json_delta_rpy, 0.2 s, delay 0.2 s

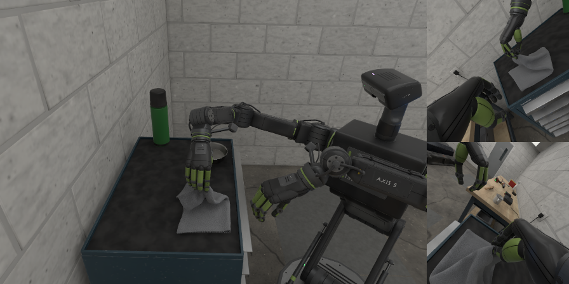R 569 -318 121, 13 14 -98, 70 69 19, 0, tips 12 41 124, 21 53 126, 3 54 126, -12 47 121, -28 49 109. L 535 -108 141, 12 -12 -99, -71 69 -17, 26, tips 15 -26 124, 21 -67 125, 4 -68 125, -13 -68 122, -27 -69 110. Camera 1040 188 673, -61 -62 -49, -72 70 2

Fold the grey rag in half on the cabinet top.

{"right": {"position": {"x": 13.6, "y": -4.8, "z": -6.7}, "rotation": {"roll": 0.2, "pitch": -0.3, "yaw": 0.0}}}
